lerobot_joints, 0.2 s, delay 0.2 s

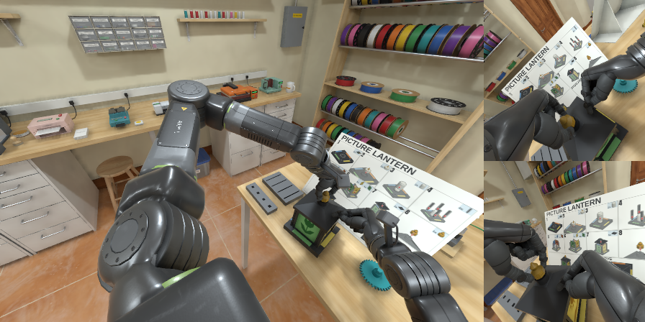R joints 43 7 -59 95 28 -47 81, 459 195 1016, -9 82 -56, 99 12 1, 0, tips 9 56 118, 20 35 119, 6 45 68, -10 41 60, -21 40 55. L joints 115 63 -121 120 65 -52 54, 454 246 1055, 0 1 -100, -97 23 0, 11, tips 16 -29 124, 15 -64 126, 7 -45 63, -10 -43 56, -22 -42 51. Torso joints 375. Base. Head 57 38. Camera 38 74 1480, 43 66 -62, 84 -54 0
{"right_j1.pos": 43.1, "right_j2.pos": 6.9, "right_j3.pos": -58.7, "right_j4.pos": 94.6, "right_j5.pos": 28.4, "right_j6.pos": -46.8, "right_j7.pos": 81.5, "right_grip.pos": 0, "right_thumb_x.pos": 9.1, "right_thumb_y.pos": 55.6, "right_thumb_z.pos": 118.2, "right_index_x.pos": 19.6, "right_index_y.pos": 35.1, "right_index_z.pos": 118.9, "right_middle_x.pos": 6.4, "right_middle_y.pos": 45.3, "right_middle_z.pos": 67.8, "right_ring_x.pos": -9.9, "right_ring_y.pos": 41.5, "right_ring_z.pos": 60.2, "right_little_x.pos": -21.2, "right_little_y.pos": 40.3, "right_little_z.pos": 54.8, "left_j1.pos": 115.3, "left_j2.pos": 62.9, "left_j3.pos": -121.2, "left_j4.pos": 120.2, "left_j5.pos": 65.4, "left_j6.pos": -51.9, "left_j7.pos": 53.8, "left_grip.pos": 11, "left_thumb_x.pos": 16.2, "left_thumb_y.pos": -28.5, "left_thumb_z.pos": 123.9, "left_index_x.pos": 15.0, "left_index_y.pos": -64.4, "left_index_z.pos": 125.5, "left_middle_x.pos": 6.6, "left_middle_y.pos": -44.7, "left_middle_z.pos": 62.6, "left_ring_x.pos": -9.9, "left_ring_y.pos": -43.1, "left_ring_z.pos": 55.8, "left_little_x.pos": -22.0, "left_little_y.pos": -41.5, "left_little_z.pos": 50.6, "t1.pos": 375.0, "forward.pos": 0.0, "left.pos": 0.0, "turn_left.pos": 0.0, "pan.pos": 57.2, "tilt.pos": 38.0}

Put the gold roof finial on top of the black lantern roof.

{"right_j1.pos": 43.0, "right_j2.pos": 6.5, "right_j3.pos": -59.0, "right_j4.pos": 93.9, "right_j5.pos": 28.5, "right_j6.pos": -46.7, "right_j7.pos": 81.4, "right_grip.pos": 0, "right_thumb_x.pos": 15.0, "right_thumb_y.pos": 42.4, "right_thumb_z.pos": 124.5, "right_index_x.pos": 17.2, "right_index_y.pos": 50.2, "right_index_z.pos": 125.1, "right_middle_x.pos": 6.0, "right_middle_y.pos": 43.3, "right_middle_z.pos": 72.2, "right_ring_x.pos": -9.9, "right_ring_y.pos": 40.8, "right_ring_z.pos": 64.6, "right_little_x.pos": -21.2, "right_little_y.pos": 39.8, "right_little_z.pos": 58.3, "left_j1.pos": 110.4, "left_j2.pos": 65.4, "left_j3.pos": -116.2, "left_j4.pos": 108.8, "left_j5.pos": 101.7, "left_j6.pos": -43.7, "left_j7.pos": -10.2, "left_grip.pos": 0, "left_thumb_x.pos": 16.2, "left_thumb_y.pos": -39.0, "left_thumb_z.pos": 121.1, "left_index_x.pos": 17.0, "left_index_y.pos": -53.1, "left_index_z.pos": 122.5, "left_middle_x.pos": 6.6, "left_middle_y.pos": -44.7, "left_middle_z.pos": 62.6, "left_ring_x.pos": -10.2, "left_ring_y.pos": -42.4, "left_ring_z.pos": 56.1, "left_little_x.pos": -21.5, "left_little_y.pos": -41.5, "left_little_z.pos": 51.0, "t1.pos": 373.9, "forward.pos": -0.1, "left.pos": 0.1, "turn_left.pos": 0.0, "pan.pos": 57.2, "tilt.pos": 38.0}
